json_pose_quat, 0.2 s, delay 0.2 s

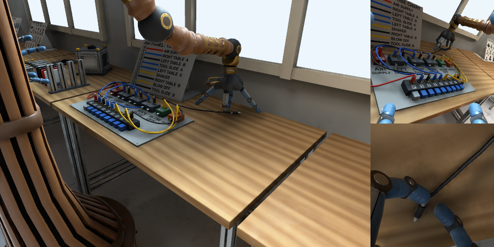R 711 -331 21, 0 0 -100, 89 45 0, 15, tips 0 -18 163, 146 0 158, 0 18 163, -144 0 160. L 123 296 244, 84 -55 1, -19 -26 95, 195, tips 0 110 179, 110 0 179, 0 -109 179, -109 0 179. Camera -220 -1006 505, 63 64 -44, 72 -70 0
{"right": {"position": [0.711, -0.331, 0.021], "rotation": [0.001, 0.523, 0.853, -0.001], "gripper": 0.015, "thumb": [0.000, -0.018, 0.163], "index": [0.146, 0.000, 0.158], "middle": [0.000, 0.018, 0.163], "ring": [-0.144, 0.000, 0.160]}, "left": {"position": [0.123, 0.296, 0.244], "rotation": [0.562, 0.664, 0.229, 0.437], "gripper": 0.195, "thumb": [0.000, 0.110, 0.179], "index": [0.110, 0.000, 0.179], "middle": [0.000, -0.109, 0.179], "ring": [-0.109, 0.000, 0.179]}}

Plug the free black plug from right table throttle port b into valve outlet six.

{"right": {"position": [0.711, -0.334, 0.010], "gripper": 0.016, "index": [0.145, 0.000, 0.158], "ring": [-0.147, 0.000, 0.157]}, "left": {"position": [0.123, 0.297, 0.244], "rotation": [0.563, 0.663, 0.228, 0.437], "middle": [0.000, -0.110, 0.179], "ring": [-0.110, 0.000, 0.179]}}
